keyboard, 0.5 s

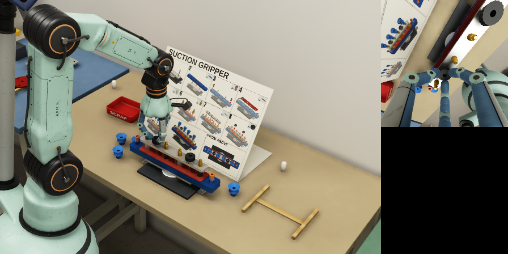R -82 988 1350, -1 100 0, -57 0 -82, 20, tips 0 -18 147, 16 9 146, -15 10 146. Base. Camera 1966, 1 58 82, 100 -2 0

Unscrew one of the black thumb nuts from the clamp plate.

> f2 i1 q56 middle 0 -1 1
